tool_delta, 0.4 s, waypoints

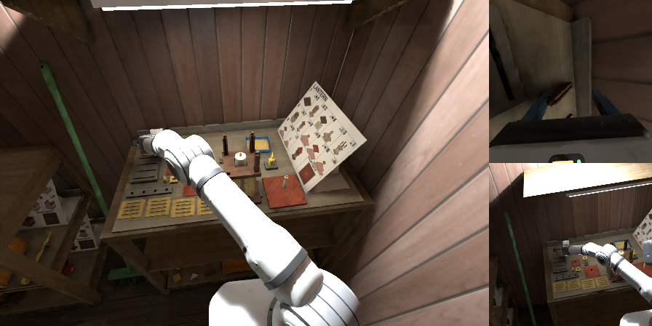R -380 660 778, -11 59 80, -9 -81 58, 84. Head -6 46. Camera 722, 0 72 69, 100 0 0

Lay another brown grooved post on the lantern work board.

R500491479 E500500
